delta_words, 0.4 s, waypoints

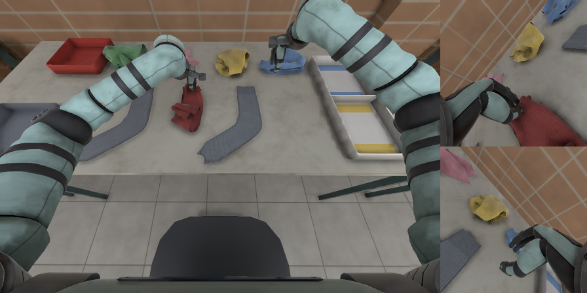R 187 325 477, 0 100 0, 0 0 100, 31, tips 13 18 104, 18 61 105, 3 61 105. L -106 403 462, 0 100 0, -7 0 -100, 2, tips 14 -34 103, 18 -49 105, 4 -49 104. Base. Head 0 49. Camera 446, 0 89 46, 100 0 0

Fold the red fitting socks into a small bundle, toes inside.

R down 1t500500500i500500500m500500500 L left 1 up 3 tipaway 0 close 2t501490496i499508497m501504499 B500500500
